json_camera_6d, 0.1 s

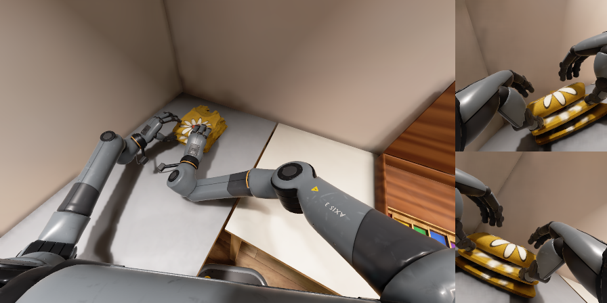R -117 -57 706, 9 -27 96, 29 -91 -29, 58, tips 16 10 124, 27 84 125, 6 84 124, -16 84 121. L -222 -96 730, 63 -6 77, -27 92 29, 58, tips 17 -10 124, 27 -84 125, 6 -84 125, -16 -84 121. Base. Camera 1371, 0 -63 -78
{"right": {"position": [-0.117, -0.057, 0.706], "rotation": [-0.952, -0.306, 0.000, 0.293, -0.912, -0.287], "gripper": 0.058, "thumb": [0.016, 0.010, 0.124], "index": [0.027, 0.084, 0.125], "middle": [0.006, 0.084, 0.124], "ring": [-0.016, 0.084, 0.121]}, "left": {"position": [-0.222, -0.096, 0.730], "rotation": [0.727, 0.393, -0.563, -0.273, 0.918, 0.289], "gripper": 0.058, "thumb": [0.017, -0.010, 0.124], "index": [0.027, -0.084, 0.125], "middle": [0.006, -0.084, 0.125], "ring": [-0.016, -0.084, 0.121]}, "base": [0.000, 0.000, 0.000]}

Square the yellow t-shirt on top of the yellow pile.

{"right": {"position": [-0.117, -0.058, 0.705], "rotation": [-0.952, -0.306, 0.000, 0.293, -0.912, -0.288], "gripper": 0.057, "thumb": [0.016, 0.010, 0.124], "index": [0.027, 0.084, 0.125], "middle": [0.006, 0.085, 0.124], "ring": [-0.016, 0.085, 0.121]}, "left": {"position": [-0.222, -0.098, 0.729], "rotation": [0.727, 0.393, -0.563, -0.274, 0.918, 0.287], "gripper": 0.058, "thumb": [0.017, -0.009, 0.124], "index": [0.027, -0.085, 0.125], "middle": [0.006, -0.084, 0.125], "ring": [-0.016, -0.084, 0.121]}, "base": [0.000, 0.000, 0.000]}
